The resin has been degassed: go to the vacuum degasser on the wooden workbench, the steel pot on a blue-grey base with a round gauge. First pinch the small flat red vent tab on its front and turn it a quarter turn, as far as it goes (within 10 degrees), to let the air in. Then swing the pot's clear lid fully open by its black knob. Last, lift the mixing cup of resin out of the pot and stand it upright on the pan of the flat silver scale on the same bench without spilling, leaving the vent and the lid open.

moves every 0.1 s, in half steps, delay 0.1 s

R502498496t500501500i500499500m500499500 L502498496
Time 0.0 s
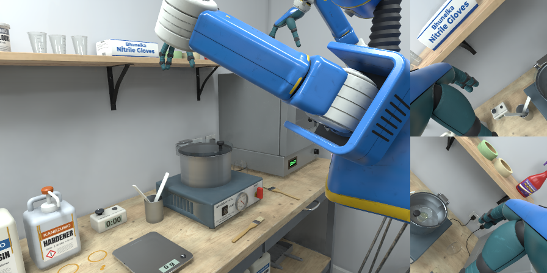C512 R577469523500600499422500562096t515488623i521606624m504606625e651478527 L479485474500600500579500438096t515512623i521394624m504394625e492469382

R492514507494500505500t500512501i500488501m500488500
R480542523488500513500t500511501i500487501
R469564535480500520500t500514501i500487501m500488500
R467572539477500522500t500513500i500488500m500488500
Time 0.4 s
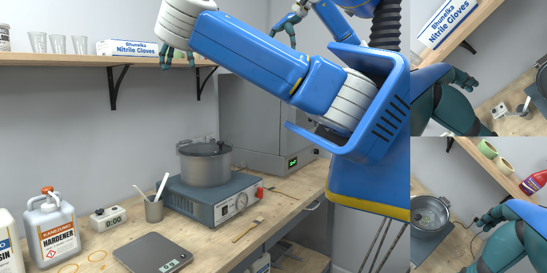C512 R573476527493599492422499562079t515500624i521592626m504595625e657482527 L478485474500600500579500438096t515512623i521394624m504394625e492469382

R469572538477498522500t500513500i500489500m500488500 L502496499
R468572536477498522500t500512500i500490500m500488500
R466572534477500522500t500501500i500501500m500496500
R466572534477500522500t500510499i500493499m500497499
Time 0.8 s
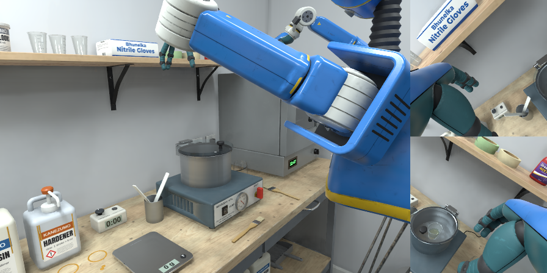C512 R564493535477594474422498562054t515512625i521582626m504582625e668485522 L479485474500600500579500438096t515512623i521394624m504394625e492469382

R467572532477500522500t500503500i500495500m500495500
R468574530477500525500i500495500
R470576529477502525500t500503500i500498500m500499500
R474578528478502524500t501518497i500489498m500496499
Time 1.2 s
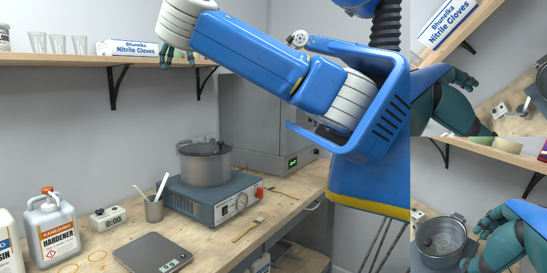C512 R558506541464585461422496562045t515517624i521577626m504577625e672486520 L478485474500600500579500438096t515512623i521394624m504394625e492469382

R476578524480504523500t500501500i500498500m500499500
R476578521481506524500i500502500
R478582514481510524500i500506501
R481582511483512526500
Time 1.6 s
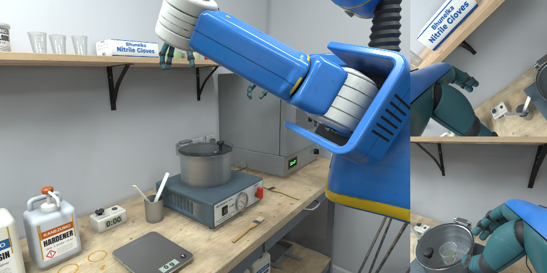C512 R552522545450572452425492566041t515519624i521575625m504576625e672489521 L479485474500600500579500438096t515512623i521394624m504394625e492469382

R487570506487514522500t500498500
R493552501492512515500
R496536495495510510500
R495532494495508510500e499526508
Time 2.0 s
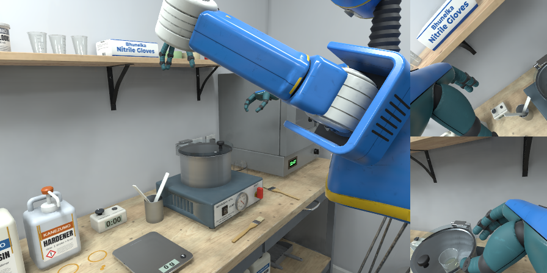C512 R550534547437561452433489573043t515518624i521576625m504576625e672491522 L479485474500600500579500438096t515512623i521394624m504394625e492469382

R496536493495510510500e505540509
R499550493493514514500e511552506
R501562492493520517500e515560505
R504570486493524519500
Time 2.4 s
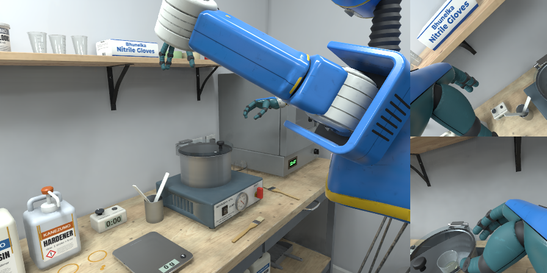C512 R548543546429554455440487579044t515518624i521576625m504576625e674500523 L478485474500600500579500438096t515512623i521394624m504394625e492469382

R504568480494526518500e508554503
R506568476496528517500e500538506
R505562472496528517500e492528509
R506562471495528515500e491532511
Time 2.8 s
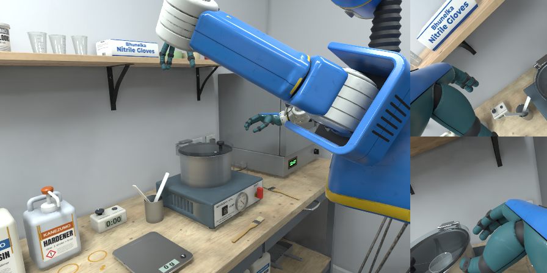C512 R549558542414541470460483590044t515517624i521576625m504576625e675509524 L479485474500600500579500438096t515512623i521394624m504394625e492469382

R508556472496526514500
R507536481498518507500
hold
hold
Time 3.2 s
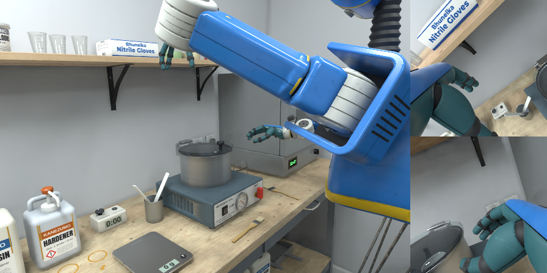C512 R550564540410537479471483594044t515517624i521576625m504576625e674515525 L478485474500600500579500438096t515512623i521394624m504394625e492469382

hold
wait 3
R499494496
hold
hold
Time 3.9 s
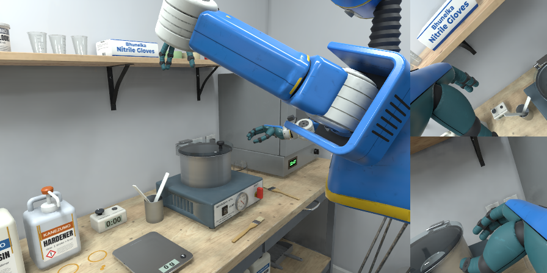C512 R549564540410537478471483594044t515517624i521576625m504576625e674515525 L478485474500600500579500438096t515512623i521394624m504394625e492469382

hold
R505518485500512506500
R510542472499522511500
R513556463498530513500e489584499
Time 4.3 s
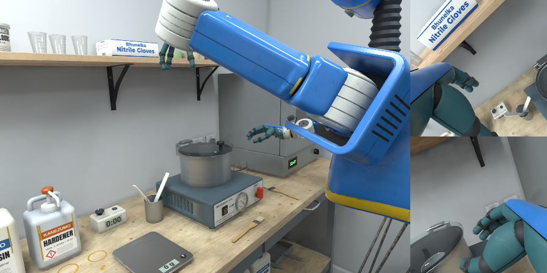C512 R550568538407534485478483596044t515517624i521576625m504576625e674520525 L478485474500600500579500438096t515512623i521394624m504394625e492469382

R512554465498530513500e480576501
R513552463499530511500e473572502
R513554460499530511500e466576500
R513552460499530511500e465578496
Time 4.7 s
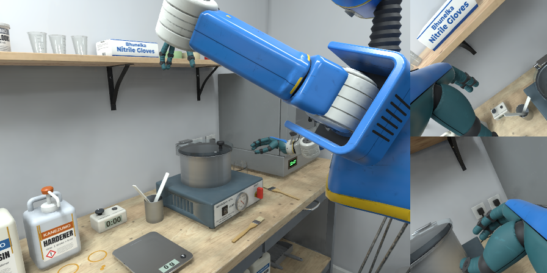C512 R553577533404527502497483598044t515517624i521576625m504576625e669535525 L479485474500600500579500438096t515512623i521394624m504394625e492469382

R514552458499530511500e464582489
R514550458499530511500e465586480
R516550457499530511500e468588472
R517552456498530513500e470590462
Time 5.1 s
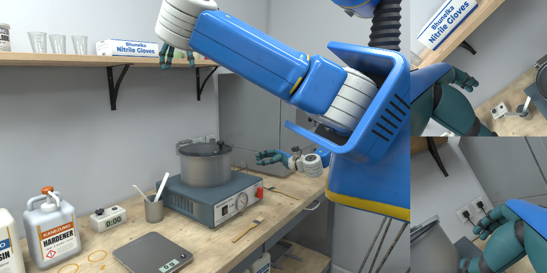C512 R556589525405519524521485596044t515517624i521576625m504576625e663552521 L478485474500600500579500438096t515512623i521394624m504394625e492469382

R516550457498528513500
R517550456498528513500
R517550456499530511500
R517550453498530513500
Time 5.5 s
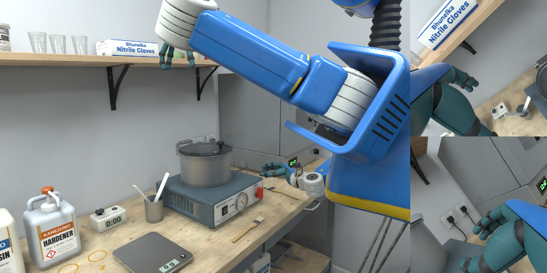C512 R560599518410511542541489590044t515517624i521576625m504576625e658569511 L478485474500600500579500438096t515512623i521394624m504394625e492469382

R517552453498530513500
R519554452498530513500
R519554452498528513500e478564416
R519554449497528515500e489562399
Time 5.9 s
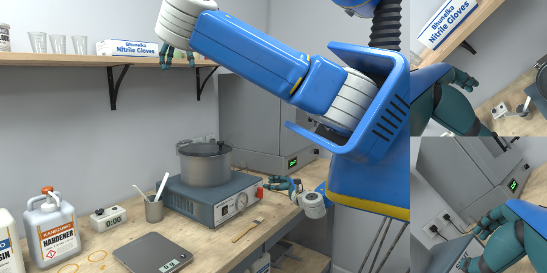C512 R563609511418505558557494582044t515517624i521576625m504576625e653582496 L478485474500600500579500438096t515512623i521394624m504394625e492469382

R520550453497526515500e493554392
R515532466498518510500e495534425
Re498512470
hold
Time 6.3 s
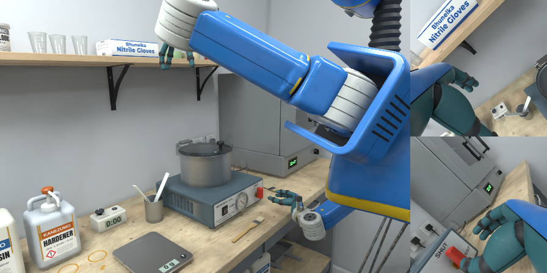C512 R567617503428500569569500572044t515517624i521576625m504576625e652590481 L478485474500600500579500438096t515512623i521394624m504394625e492469382

hold
hold
R503498500
hold
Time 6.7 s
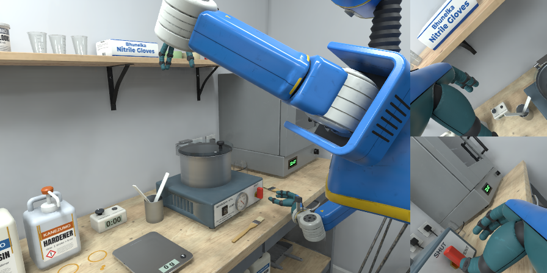C512 R567617504428500569569500572044t515517624i521576625m504576625e652590481 L478485474500600500579500438096t515512623i521394624m504394625e492469382

R506500500
hold
hold
hold
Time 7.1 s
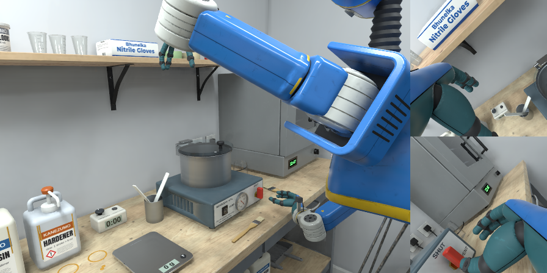C512 R567617504428500569569500572044t515517624i521576625m504576625e653590481 L478485474500600500579500438096t515512623i521394624m504394625e492469382

R492498507
R483500514e491504492
R479500518e490506488
R482500519e492506488
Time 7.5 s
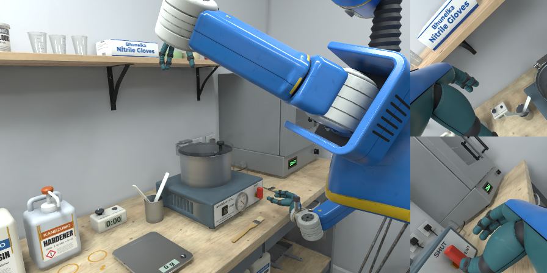C512 R564618506428500569569500572044t515517624i521576625m504576625e651590480 L478485474500600500579500438096t515512623i521394624m504394625e492469382

R482498519
R482500519
R480500520
R482500519
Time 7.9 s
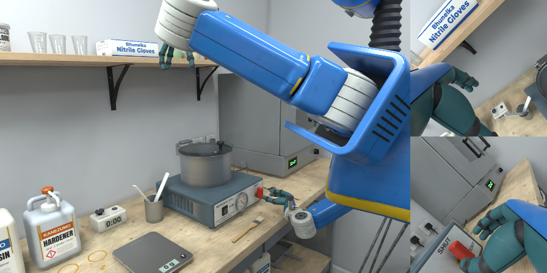C512 R560618510428500569569500572044t515517624i521576625m504576625e649591480 L478485474500600500579500438096t515512623i521394624m504394625e492469382

R482500519
R482502519
R480500520
R480498517
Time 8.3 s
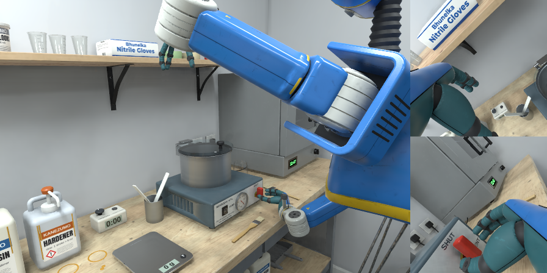C512 R556619515428500569569500572044t515517624i521576625m504576625e645591482 L478485474500600500579500438096t515512623i521394624m504394625e492469382

R488498510
hold
hold
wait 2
Rt500505500i500495500m500495500
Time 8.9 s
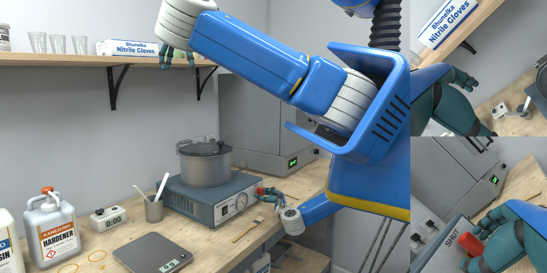C512 R554619516428500569569500572043t515518624i521576625m504576625e644591482 L478485474500600500579500438096t515512623i521394624m504394625e492469382

R503498497
Rt500505500i500495500m500495500
Rt500504500i500494500m500495500
Rt500504500i500495500m500495500
